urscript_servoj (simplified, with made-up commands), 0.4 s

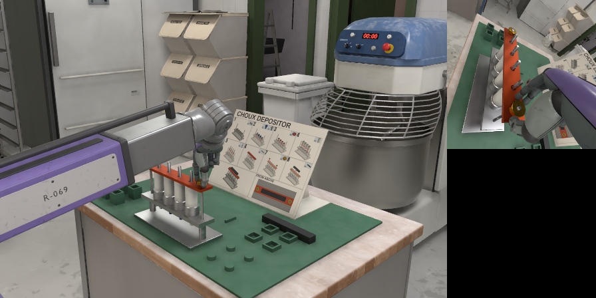R joints -1 98 151 32 -79 -61, 717 119 1097, 0 0 -100, 49 87 0, 31, tips 15 25 121, 24 71 123, 6 71 122, -8 28 65, -17 31 56. Torso joints 712. Base. Camera -36 -784 1550, 65 70 -30, 74 -68 0
servoj([-0.0220, 1.7080, 0.151, 0.5585, -1.3802, -1.0571])
rq_move(170)
set_thumb([0.015, 0.025, 0.121])
set_index([0.024, 0.071, 0.123])
set_middle([0.006, 0.071, 0.122])
set_ring([-0.008, 0.028, 0.065])
set_little([-0.017, 0.031, 0.056])
set_torso([0.712])
set_base([0.000, 0.000, 0.0000])

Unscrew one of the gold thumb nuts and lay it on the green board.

servoj([-0.1556, 1.7246, 0.091, -0.0068, -1.0846, 0.0131])
rq_move(159)
set_thumb([0.015, 0.023, 0.122])
set_index([0.024, 0.072, 0.123])
set_middle([0.006, 0.073, 0.122])
set_ring([-0.009, 0.029, 0.071])
set_little([-0.017, 0.032, 0.066])
set_base([0.000, 0.000, -0.0001])
